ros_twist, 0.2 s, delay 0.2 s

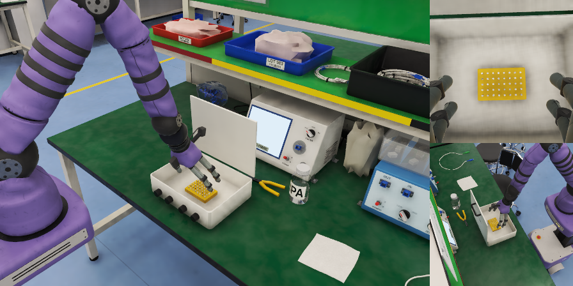R 497 -120 839, 41 0 -91, -1 -100 0, 115, tips 18 -66 147, 18 66 146, -18 66 146, -18 -66 147. Camera -105 -730 1504, 63 56 -54, 67 -75 0

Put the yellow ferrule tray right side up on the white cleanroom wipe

twist: {linear: {x: 0.053, y: 0.003, z: -0.116}, angular: {x: 0.00, y: 0.00, z: 0.00}}
gripper: {position: 0.115}
thumb: {thumb_x: 0.000, thumb_y: 0.000, thumb_z: 0.000}
index: {index_x: 0.000, index_y: 0.000, index_z: 0.000}
middle: {middle_x: 0.000, middle_y: 0.000, middle_z: 0.000}
ring: {ring_x: 0.000, ring_y: 0.000, ring_z: 0.000}
